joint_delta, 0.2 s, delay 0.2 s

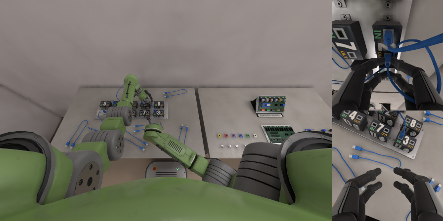R joints -56 -47 84 55 7 -88 147, 367 82 123, 42 8 -90, 42 -90 11, 26, tips 18 -21 146, 18 21 146, -18 21 147, -18 -21 146. L joints 4 36 13 34 54 -103 -155, 625 137 73, -1 -38 -92, 100 -1 -1, 6, tips 18 11 145, 18 -11 145, -18 -4 146, -18 5 145. Torso joints 816. Base. Head 0 60. Camera 101 1 846, 49 0 -87, 0 -100 0

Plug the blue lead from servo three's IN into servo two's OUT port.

R500501499500500500500501t500500500i500500500m500500500r500500500 L500501500499500499501519t500511501i500489501m500482501r500516501 B500500500 E499500
